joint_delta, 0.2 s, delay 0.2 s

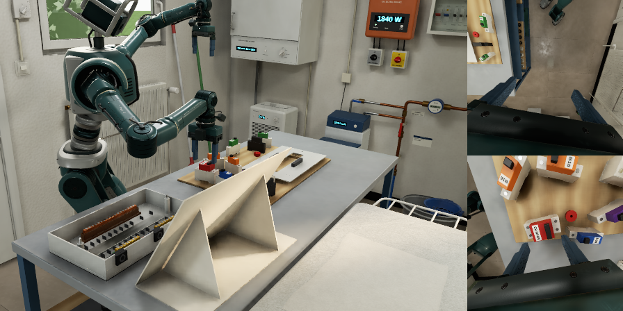R joints 50 58 -47 117 -105 105 -6, 396 -276 100, -1 0 -100, 82 -57 0, 64. L joints 139 52 -114 82 -63 110 -117, 447 343 392, 0 0 -100, -57 82 0, 110. Torso joints 425. Base. Camera 248 -1694 624, 16 93 -34, 99 -16 4

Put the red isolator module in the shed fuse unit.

R537477457487500490519500 L500501500500500500500500 B500500500
